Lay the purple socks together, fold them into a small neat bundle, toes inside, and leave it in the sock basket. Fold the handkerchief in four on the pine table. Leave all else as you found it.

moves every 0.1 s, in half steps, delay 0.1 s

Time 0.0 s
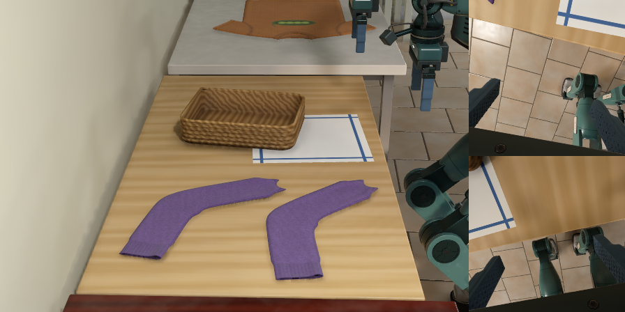C526 R573652717501600499505501600110e593607788 L595654628498600499506501600110e663601597

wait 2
B501503499
B501505499
B501508498
B502510498
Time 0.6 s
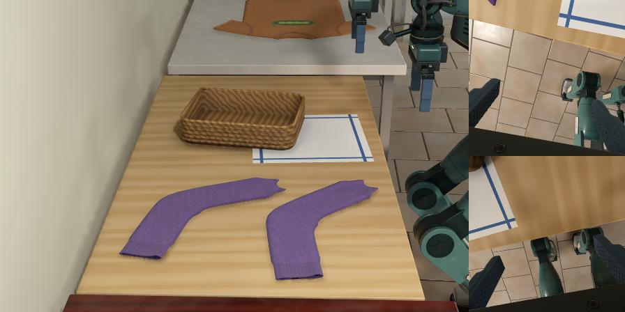C526 R573652715501600499505501600110e593607787 L595654627498600499507501600110e662601596

B503513497
B503516497
B504518496
B504520495
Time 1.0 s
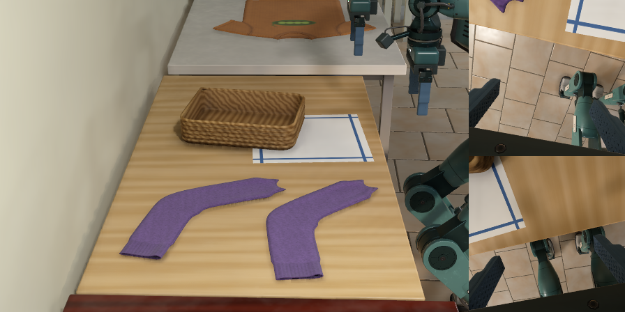C526 R571652710501600499506501600110e592607782 L592654622498600499508501600110e660601591

B505522495
B505524494
B505526494
B506528494
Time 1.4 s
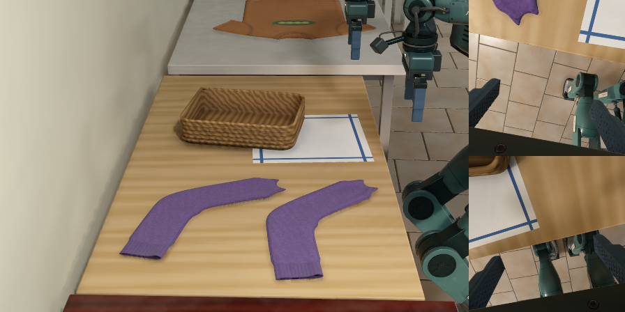C526 R568652702501600499508501600110e591607774 L588654613498600499509501600110e655601582

B506530493
B507532492
B507533492
B507534492
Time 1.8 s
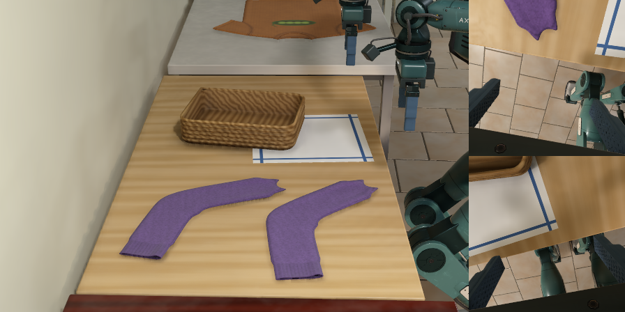C526 R565652692501600499510501599110e588607763 L582654602498600499512501599110e649601569

B507535492
B508537492
B508538492
B508538491
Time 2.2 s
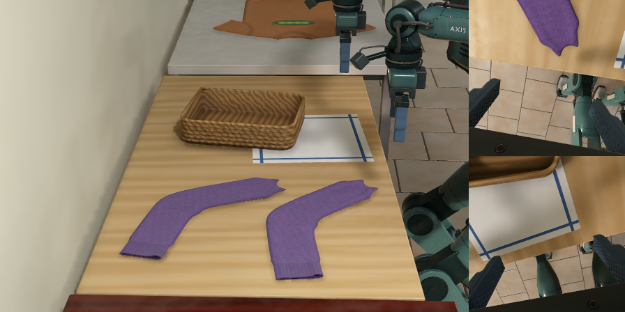C526 R559652679501600499513501599110e585607750 L575654589498600499514501599110e641601555

B508539491
B508539491
B508540491
B509540491
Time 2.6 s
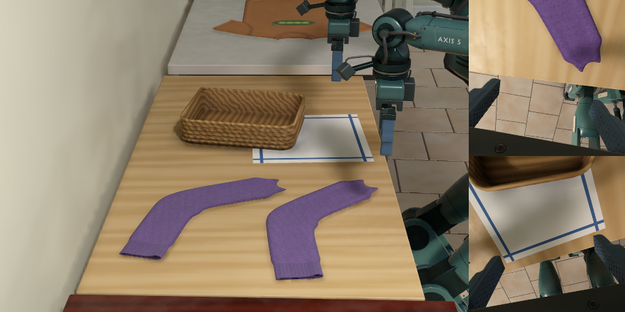C526 R554652665501600499515501599110e581607736 L567654575498600499517501599110e632601539

B509540491
B508539491
B508538491
B508538491
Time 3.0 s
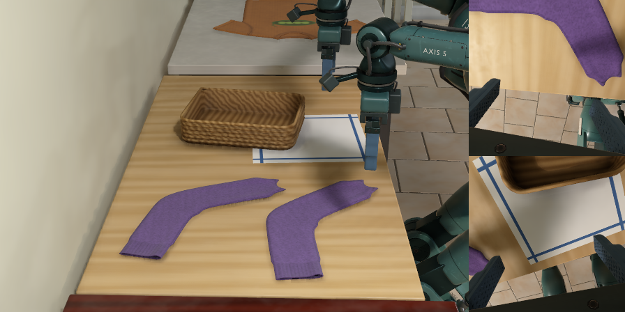C526 R547652651501600499518501598110e577607721 L558654561498600499519501598110e622601523

B508538491
B508537491
B508535492
B507534492
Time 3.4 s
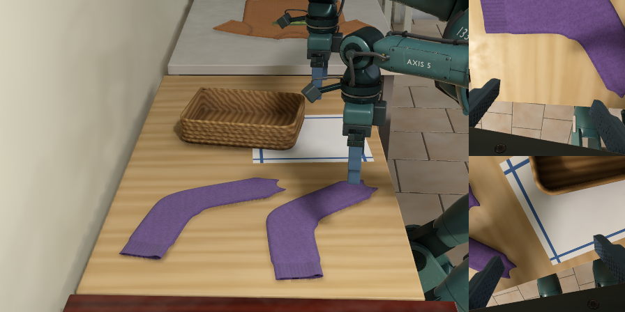C526 R541652639501600499521501598110e573607707 L549654548498600499522501598110e612601508

B507533492
B506532493
B506530493
B506528494
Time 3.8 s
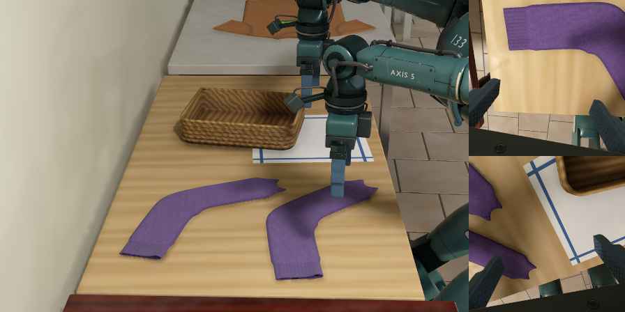C526 R535652628501600499523501597110e568607695 L541654537498600499524501597110e603601495

B506526494
B505524494
B504522495
B504520496
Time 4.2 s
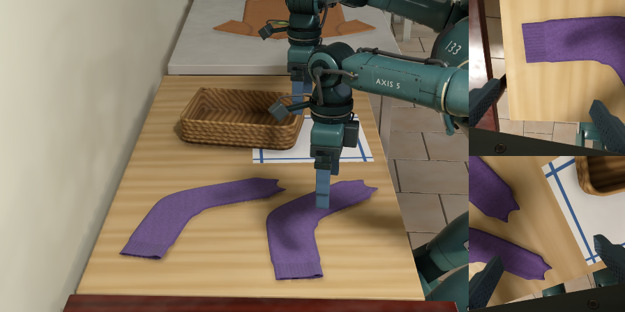C526 R531652619501600499525501597110e565607686 L535654528498600500526501597110e596601485

B504518496
B503515496
B502512497
B502510498
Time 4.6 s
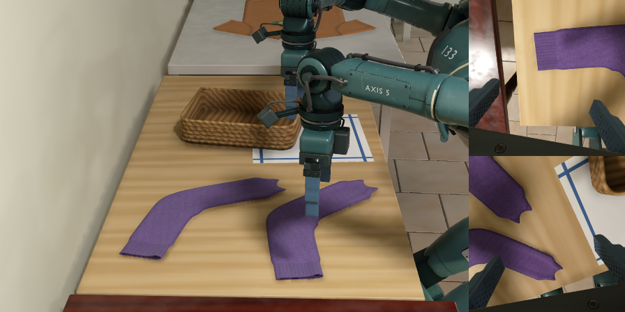C526 R527652614501600499526501597110e562607680 L530654522498600500527501596110e590601479

B502508498
B501505499
hold
hold
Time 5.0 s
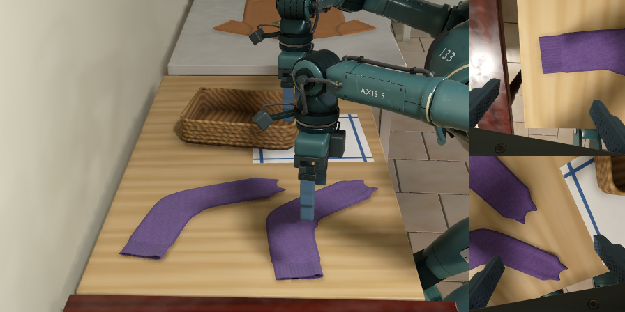C526 R526652611501600499526501597110e561607677 L529654520498600500528501596110e588601476

hold
hold
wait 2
L493500497502498502500
L482500491505496503500e497516494
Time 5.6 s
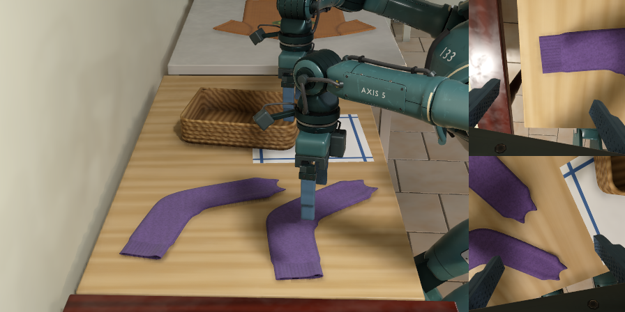C526 R526652612501600499526501597110e561607677 L529654520498600500528501596110e588601476

L473502484507494505500e494534489
L464506478511492506500e492546487
L453510476514492508500e487556486
L445514473514490508500e478562490
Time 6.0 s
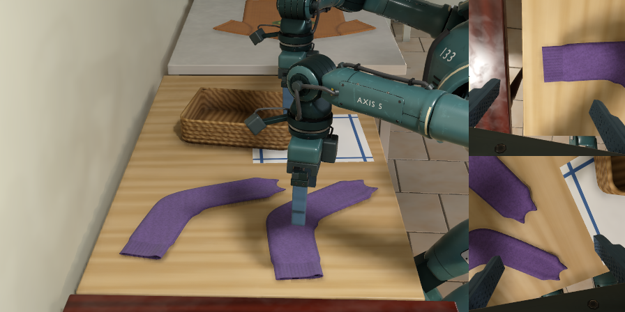C526 R526652612501600499526501597110e561607677 L523655517494600505523496597110e587607474

L438522472515490505500e474568492
L435530475515490504500e465574498
L429538480515492504500e454578506
Re500502500 L425546491514492502500e446578516
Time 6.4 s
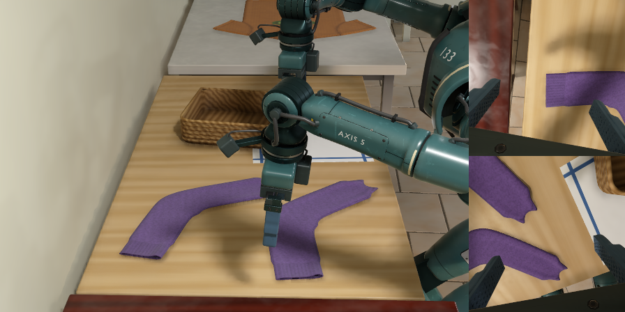C526 R526652611501600499526501597110e561607677 L511660511489598516517486598110e581622472

L423552503512494500500e434574528
L422550518508500499500e426566539
L422552532505502495500e419556551
L423546546501506494500e415542561
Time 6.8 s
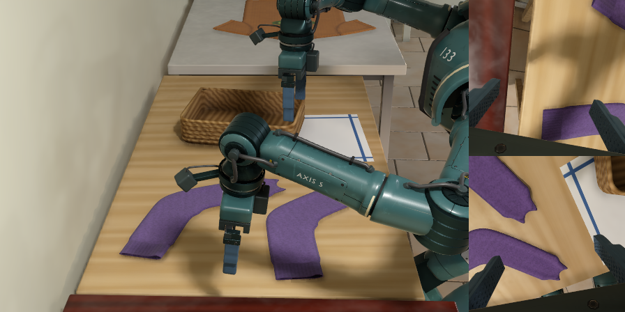C526 R526652611501600499526501597110e561607677 L494670511489596525513476596110e568639478

L425538560497508494500e417528569
L430528567491510495500e422514575
L437516570487512498500e424502578
L443504569486512498500e433490579
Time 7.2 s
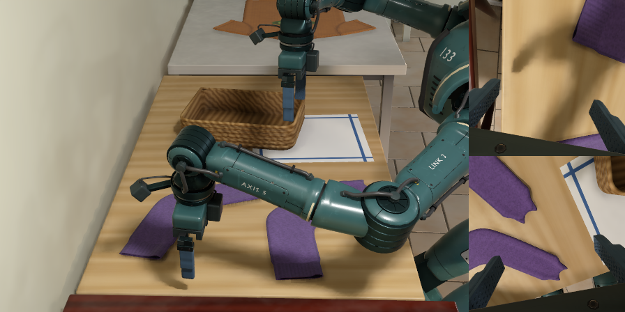C526 R526652611501600499526501597110e561607677 L478679523496597524518477596110e549645493

L450492565484512499500e439482580
L458484560482512501500e448476574
L465478553482510501500e459472568
L471476544484508503500e466470559
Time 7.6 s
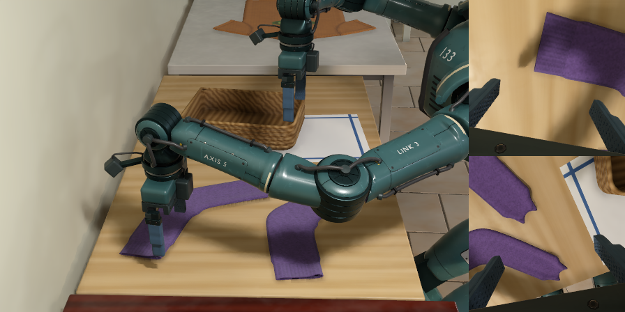C526 R526652612501600499526501597110e561607677 L467678537499599513526488596110e535642510

L478476536486506502500
L482478527488506502500
L487484519490504502500
L493490509
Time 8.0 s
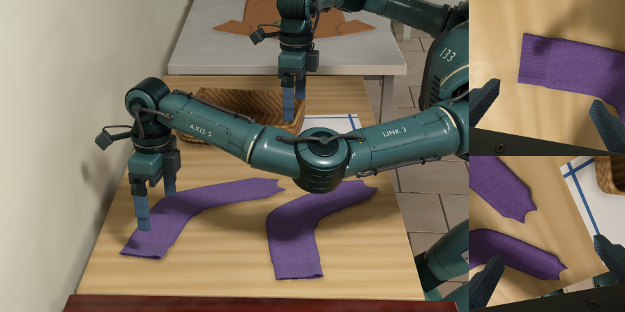C526 R526652612501600499526501597110e561607677 L461673546499600502532499595110e529636521

hold
hold
hold
R498500498500502500500
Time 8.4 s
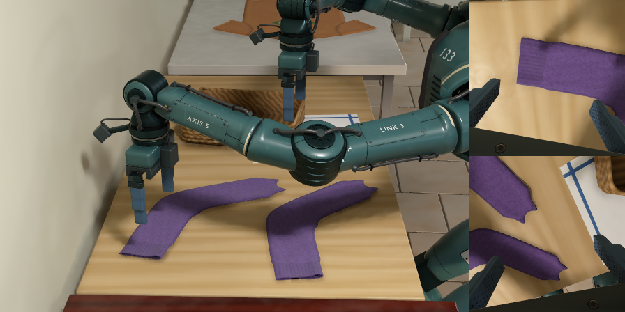C526 R526652611501600499526501597110e561607677 L460671547498600500532501595110e529635523

R495502497500504500495 L500502500500500500497
R491504493500508500500 L498504500
R486508492500512500493 L498506500500500500494
R480512489500518500500 L498508500
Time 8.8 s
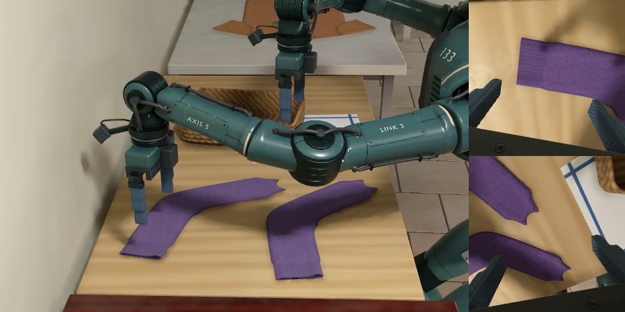C526 R525653610501600499531501595101e561607676 L460672547498600500532501595103e529635523

R473514486500522500492 L498510500500500500494
R471516483500526500500 L498512502
R468520481500528502491 L496512503500500502494
R471522483500528502500 L496512501
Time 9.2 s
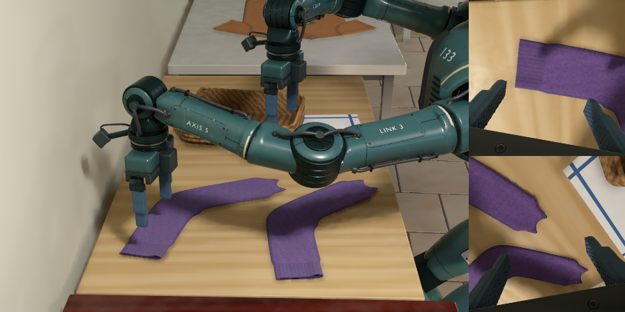C526 R519656607501600498547501588086e559609671 L460674547498600500532501595091e529636524

R473522484500530500491 L498512498500500500494
R473524484500530500500 L498514500
R475526486500530500491 L496514503500500500494
R480526487500530502500 L496514501
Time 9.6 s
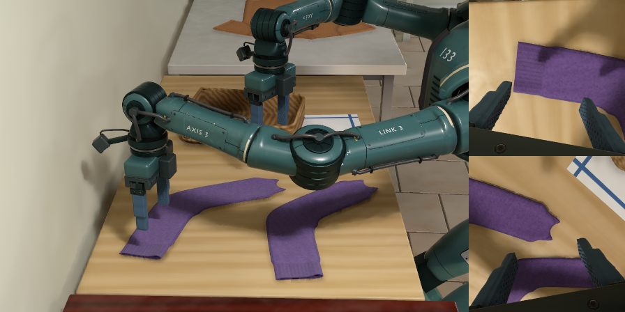C526 R513661604501600499565501576068e557611664 L459677547498600500532501595079e529637524

R482526489500528502494 L498512500500500500494
R484528491500526500500 L498512500
R484530493498524500497 L498512500500500500494
R486530492498520500500 L498512502
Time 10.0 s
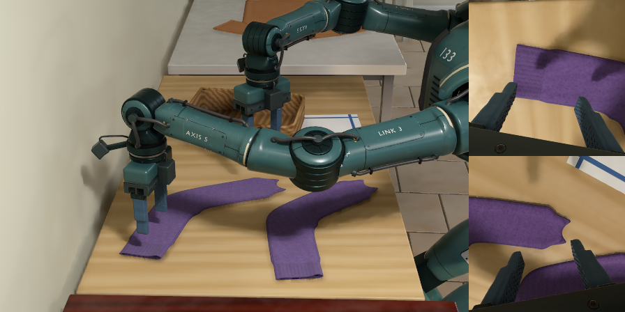C526 R510667601500600499580501560055e557614659 L458680547498600500532501595067e529638525

R489530494500518500497 L496512503500500500494
R489534494500516502500 L496512501
R489536494500516502497 L498512500500500500494
R489538496500518500500 L498512500
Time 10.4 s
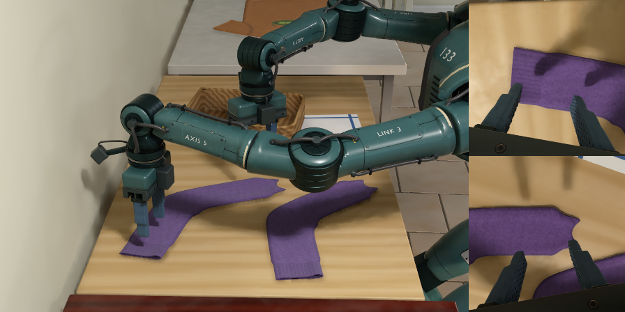C526 R507675600499600499587501549049e556618656 L458682547498600500532501595055e528639526

R491538497500518500500 L496512501500500500495
R493536497500516500500 L496512501
R495532497500514500496 L498510500500500500497
R498528498500510500500 L498508500
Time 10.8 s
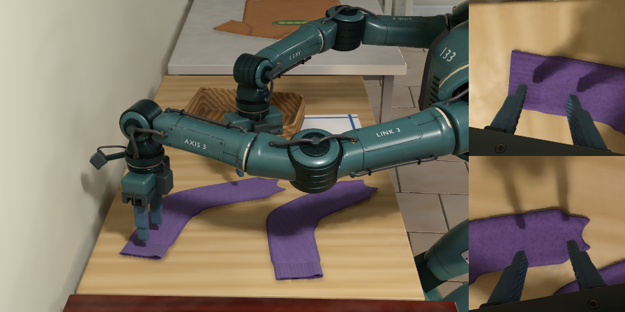C526 R505683599499600499593501537045e555623654 L457685548498600500532501595046e528640527

R498522500500508500500 L498506500
R498512500 L498504500
R500506500500502500500 L500504500
R500504500
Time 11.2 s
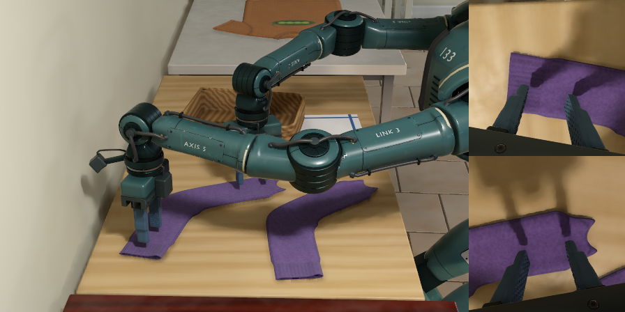C526 R505687599499600499595501532045e555625653 L457686548498600500532501595046e528640527

L500500500
hold
hold
R502504500 L500504500
R502510500 L500510500
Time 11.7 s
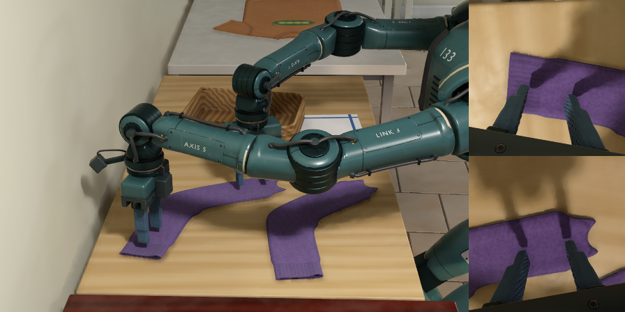C526 R505687599499600499595501532045e555625653 L457686548498600500532501595046e528640527

R500516500 L500518500
R498518500 L500520500
R498516500 L500516500
R500510500 L500510500
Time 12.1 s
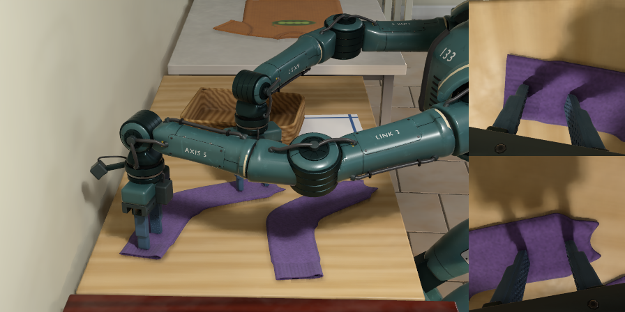C526 R505690599500600499595501532045e555627653 L457690548498600500532501595046e528642527

R500508500 L500506500
R500508500 L500508500
R500508500
L500508500
L500508500500500500500
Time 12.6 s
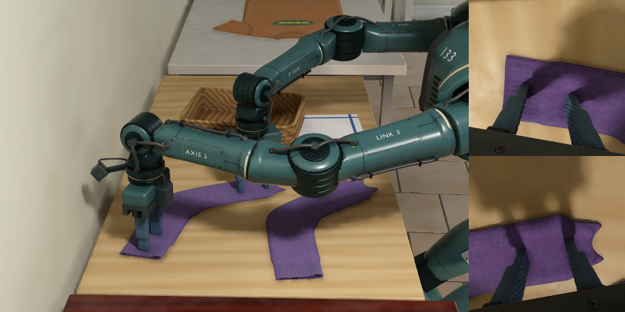C526 R505692599499600499595501532045e555628653 L457691548497600500532501595046e528643528

hold
L500510500
hold
L500508500
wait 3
R500506498500500500494 L500508502500500500493
R498506498
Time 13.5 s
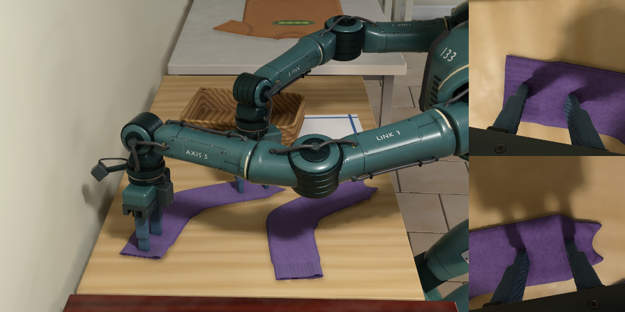C526 R505692599499600499595501532045e555628653 L457691548497600500532501595046e529643527

R496508499500500500492 L501510504500500498490
R494508499 L501510504
R494506499500500500497 L503508506500500500496
R493506497 L503508506
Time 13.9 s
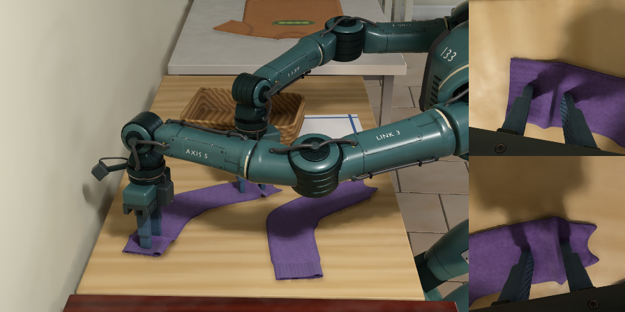C526 R504692599499600499595501532031e555628652 L457691549497600500532501595031e528643528

R493508497500502500494 L503510506500500498496
R494508499
R494506499500500500496 L501508506500500498495
R494506499 L501510506
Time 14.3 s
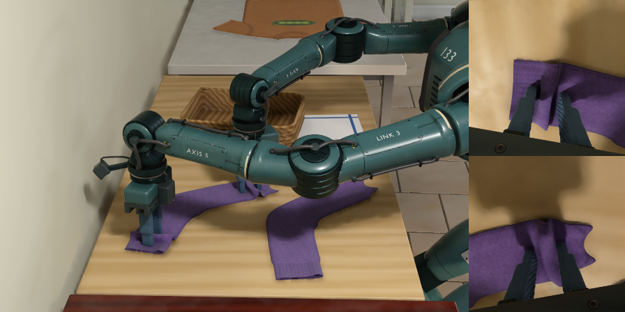C526 R503692598499600499595501531022e555628651 L458691550497600500532501595023e529643527

R494508499500500500495 L503510506500500500496
R493508497 L503510506
R493506497500500500496 L503508504500500498495
R492506499 L503510506
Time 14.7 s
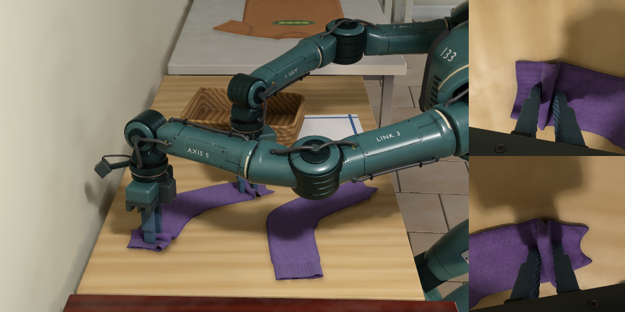C526 R502692598499600499595502532013e555629649 L458691551497600500532501595014e529643527

R494508499500500500496 L501510506500500500496
R494508499 L501510506
R494506499500500500497 L503510504500500498497
L503510504
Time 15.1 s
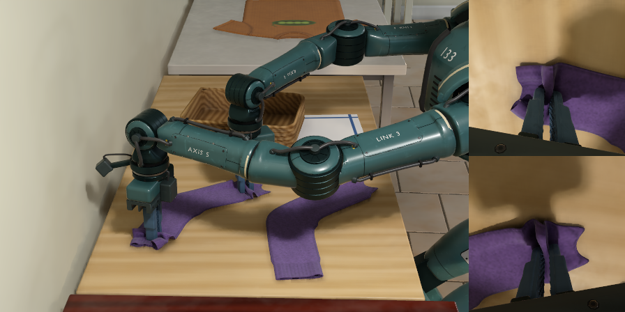C526 R501692597499600499595502532004e556629648 L458691552496600500532502595005e529644527

R496508499500500500503 L500510502500500498503
L500510502
R498506500500500500495 L500510502500500500495
hold
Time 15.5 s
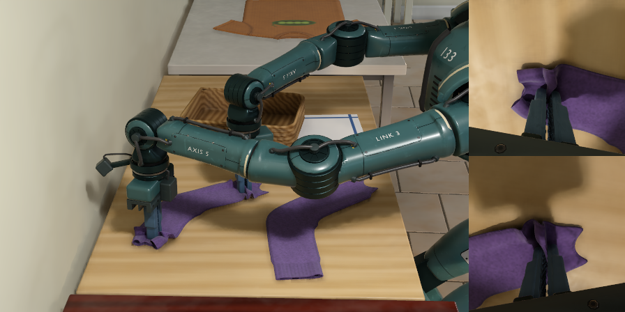C526 R501692597499600499595502532004e556629647 L458691552497600499532502595005e529644528

hold
hold
R498508500
hold
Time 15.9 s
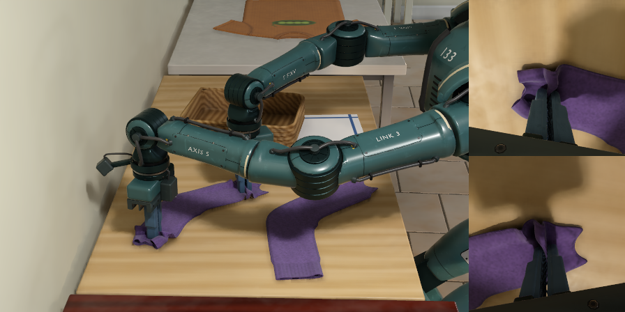C526 R501692597499600499595502532003e556629647 L458691552497600499532502595003e529644528

hold
R498506500
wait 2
L502508500
R498508500
hold
L500510500
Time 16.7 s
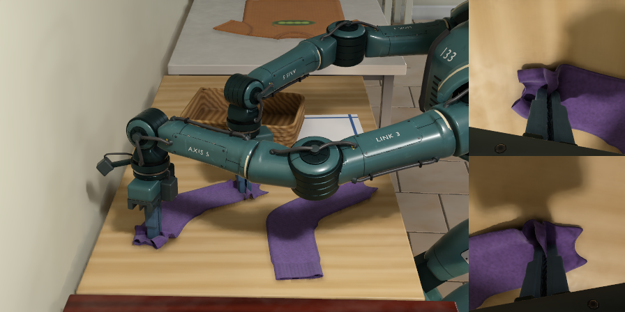C526 R501692597499600499595502532003e556629647 L458691552496600499532502595003e529644527

hold
hold
R500506500 L500508500
R500504500 L500506500
R500500500 L502502500
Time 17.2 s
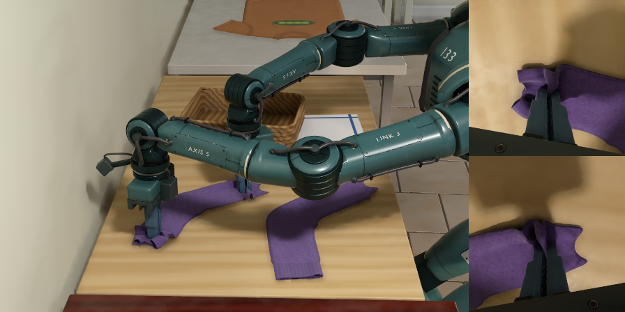C526 R501692597499600499595502532003e556629647 L458691552497600499532502595003e529644528

R500496500500500498500 L502498500502500498500
R502488500 L504490497
R504482499 L506484499500500498500
R506478501500498500500 L508478497
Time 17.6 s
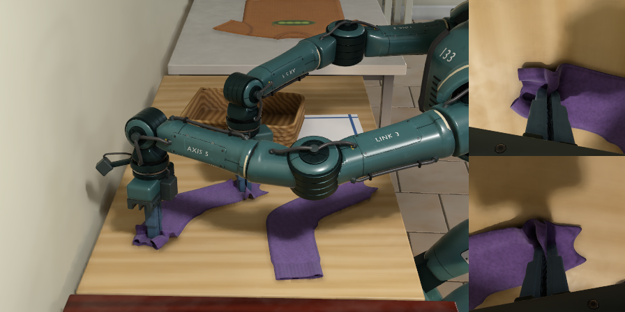C526 R501690597499600498595501532003e556628647 L459690552498600500532501595003e529643527

R508476501 L511476496
R510474498500498498500 L513474496500498500500
R512474498500496498500 L515474495500496498500
R516474497 L519472495500496498500
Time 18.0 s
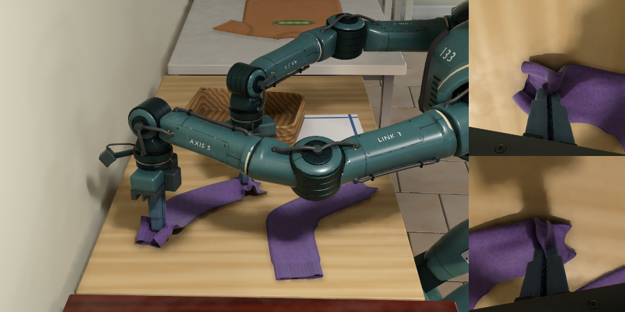C526 R503685597500600498595501533003e555625649 L461685551498600499532501595003e529642524

R518472499500496500500 L523472492500496500500
R522472496500496500500 L529472489500496500500
R524474496500496500500 L530474489500496498500
R524476496502496500500 L533476490500496498500
